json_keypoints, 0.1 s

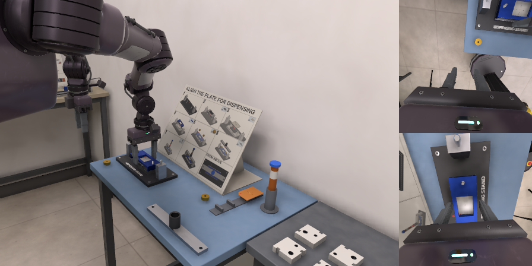R 555 -14 42, 0 0 -100, -91 42 0, 64. L 466 192 152, 0 0 -100, -42 -91 0, 40. Base. Camera -319 -656 565, 84 41 -36, 45 -89 4
{"right": {"points": [555.0, -13.3, 162.3, 592.8, -31.5, 42.3, 516.6, 4.1, 42.3]}, "left": {"points": [466.5, 192.0, 271.5, 453.8, 164.6, 151.6, 478.7, 219.3, 151.5]}, "base": [0.0, 0.0, 0.000]}

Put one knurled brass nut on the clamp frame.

{"right": {"points": [555.6, -13.8, 166.2, 593.6, -32.0, 46.2, 517.4, 3.6, 46.2]}, "left": {"points": [466.1, 192.1, 271.8, 453.5, 164.7, 151.8, 478.4, 219.4, 151.8]}, "base": [0.1, 0.0, 0.000]}
